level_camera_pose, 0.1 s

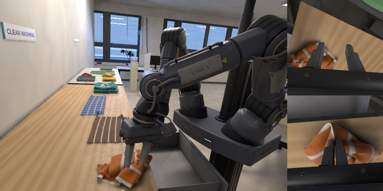R 42 457 626, -18 98 -4, 21 0 -98, 3. L -2 305 388, -13 99 -3, -84 -13 -53, 40. Base. Camera 1318, 2 28 96, 100 -7 0
R510614406482598496521500402003 L499576347487599497416487447040 B500500500

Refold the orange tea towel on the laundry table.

R511615407483598496521500402001
